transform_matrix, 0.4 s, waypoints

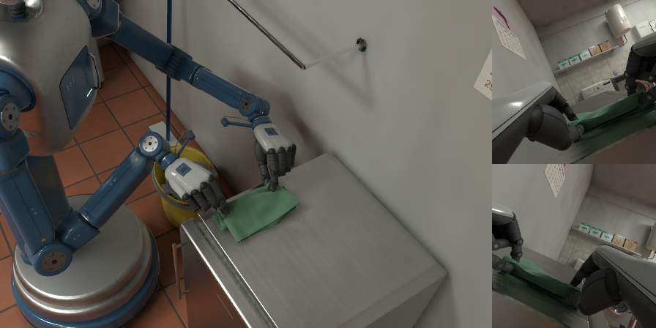R 626 -118 893, 64 -22 -73, 54 -54 64, 0, tips 16 57 175, 23 81 177, 10 64 89, -14 61 80, -31 59 72. L 752 9 888, 24 -64 -73, -55 53 -65, 0, tips 27 -58 175, 24 -79 177, 10 -64 89, -14 -61 80, -31 -59 72. Camera 846 -1044 2176, -11 65 -75, 98 22 4
right matrix: 0.537 0.545 0.644 0.626 0.812 -0.541 -0.219 -0.118 0.229 0.640 -0.733 0.893; gripper: 0.000; thumb: 0.016 0.057 0.175; index: 0.023 0.081 0.177; middle: 0.010 0.064 0.089; ring: -0.014 0.061 0.080; little: -0.031 0.059 0.072
left matrix: -0.800 -0.551 0.239 0.752 -0.556 0.529 -0.641 0.009 0.227 -0.645 -0.729 0.888; gripper: 0.000; thumb: 0.027 -0.058 0.175; index: 0.024 -0.079 0.177; middle: 0.010 -0.064 0.089; ring: -0.014 -0.061 0.080; little: -0.031 -0.059 0.072

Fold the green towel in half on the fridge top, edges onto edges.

right matrix: 0.531 0.551 0.644 0.589 0.816 -0.537 -0.213 -0.080 0.228 0.639 -0.735 0.892; thumb: 0.023 0.079 0.166; index: 0.027 0.058 0.168; ring: -0.014 0.061 0.079; little: -0.030 0.059 0.072
left matrix: -0.808 -0.548 0.215 0.714 -0.541 0.547 -0.639 0.047 0.233 -0.633 -0.738 0.887; thumb: 0.024 -0.078 0.166; index: 0.027 -0.058 0.168; middle: 0.010 -0.063 0.089; ring: -0.014 -0.062 0.079
